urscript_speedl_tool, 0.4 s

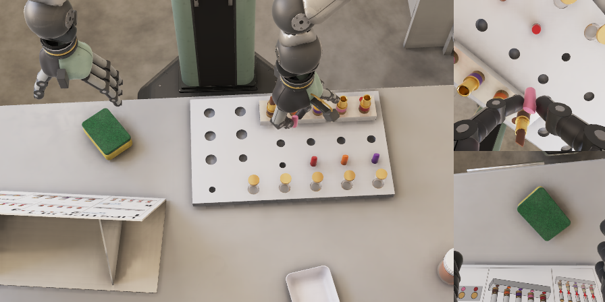R -303 1178 739, 0 100 0, 100 0 3, 126, tips 0 -75 145, 23 74 147, 0 74 147, -23 74 147. L 107 1237 711, 4 100 3, -76 5 -64, 8, tips 0 14 145, 23 -86 141, 0 -12 146, -23 -87 140. Base. Camera 2255, -2 89 46, 100 2 0

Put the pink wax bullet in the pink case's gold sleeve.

speedl(in_tool([0.000, 0.002, -0.001, 0.00, 0.00, 0.00]), a=5) # right
rq_move(0) # right
set_thumb([0.000, 0.000, 0.000]) # right
set_index([0.000, 0.000, 0.000]) # right
set_middle([0.000, 0.000, 0.000]) # right
set_ring([0.000, 0.000, 0.000]) # right
speedl(in_tool([0.025, -0.201, 0.011, 0.01, 0.00, 0.04]), a=5) # left
rq_move(255) # left
set_thumb([0.000, 0.000, 0.000]) # left
set_index([0.000, 0.000, -0.001]) # left
set_middle([0.000, 0.000, 0.000]) # left
set_ring([0.000, 0.006, 0.004]) # left
set_base([0.000, 0.000, 0.000])
